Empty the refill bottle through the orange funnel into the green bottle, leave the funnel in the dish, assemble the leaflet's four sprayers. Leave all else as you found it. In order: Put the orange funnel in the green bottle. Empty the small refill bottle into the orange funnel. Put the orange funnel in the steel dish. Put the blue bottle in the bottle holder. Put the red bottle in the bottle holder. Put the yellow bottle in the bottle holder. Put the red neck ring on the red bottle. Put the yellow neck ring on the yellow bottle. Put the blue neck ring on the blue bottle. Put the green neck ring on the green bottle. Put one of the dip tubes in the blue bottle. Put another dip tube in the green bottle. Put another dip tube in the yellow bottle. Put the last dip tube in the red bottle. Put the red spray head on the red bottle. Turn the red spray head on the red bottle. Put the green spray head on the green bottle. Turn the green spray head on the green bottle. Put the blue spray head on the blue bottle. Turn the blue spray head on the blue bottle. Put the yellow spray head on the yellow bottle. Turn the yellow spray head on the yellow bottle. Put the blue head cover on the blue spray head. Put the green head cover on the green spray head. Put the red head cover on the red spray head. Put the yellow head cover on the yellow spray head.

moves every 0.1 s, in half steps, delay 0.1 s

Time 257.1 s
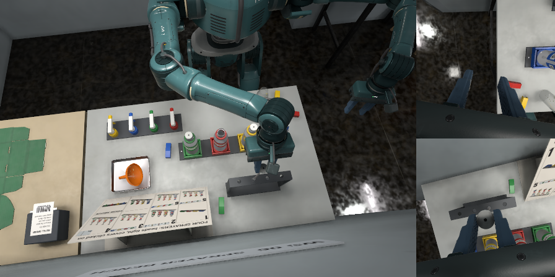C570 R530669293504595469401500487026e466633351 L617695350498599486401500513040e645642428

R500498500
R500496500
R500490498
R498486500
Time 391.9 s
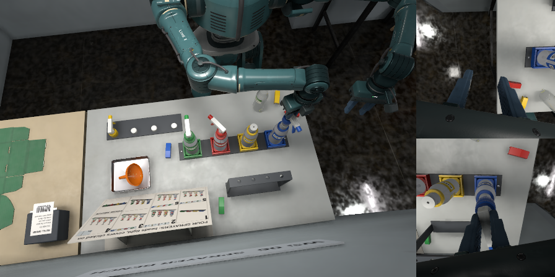C570 R561693346500600500593500536015e487644356 L617695350498599486401500513040e645641428

hold
hold
hold
hold
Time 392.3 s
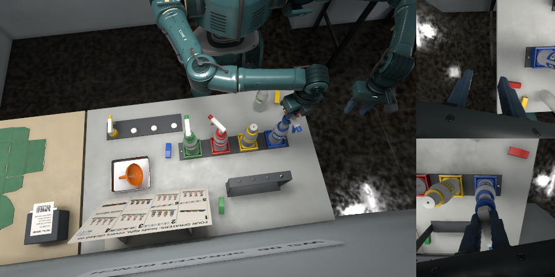C570 R561693346500600500593500536015e487644356 L617695350498599486401500513040e645641428

hold
hold
hold
R500502498
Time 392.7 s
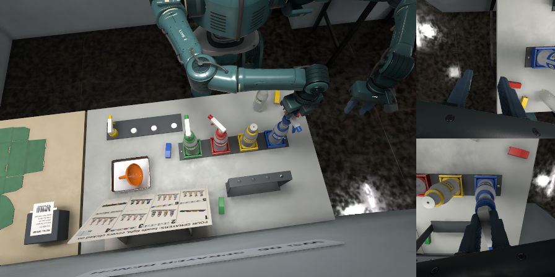C570 R561693346500600500593500536015e487644356 L617695350498599486401500513040e645641428

R499504496
R499508496
R499508496
R500508498
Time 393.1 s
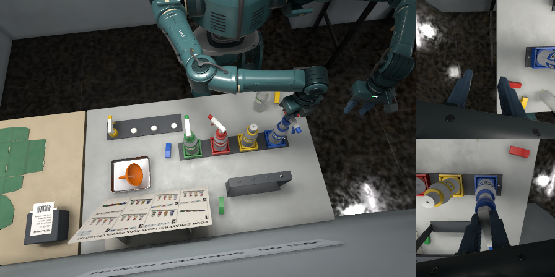C570 R561694345500600500593500536015e487645355 L617695350498599486401500513040e645641428

R500508498
R502508498
R500506500
R500506502
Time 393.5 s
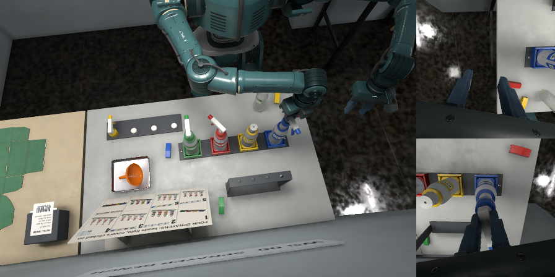C570 R561696345500600500593500536015e487646355 L617695350498599486401500513040e645641428

R500508500
R500508500
R500508500
R500508500
